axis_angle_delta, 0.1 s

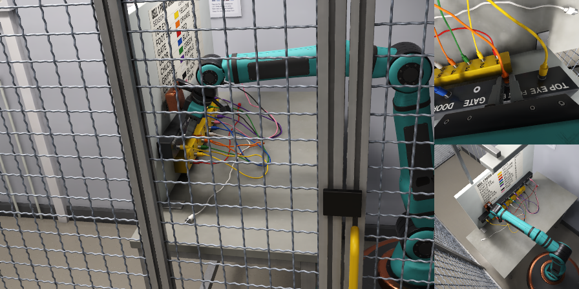R 708 338 181, 38 15 -91, -37 93 0, 13. Camera -254 1452 901, 54 -70 -47, -82 -57 -9

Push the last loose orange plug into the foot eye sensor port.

position: -0.1 -0.1 -0.1; rotation: -0.36 0.92 0.15 0.2; gripper: 0.0
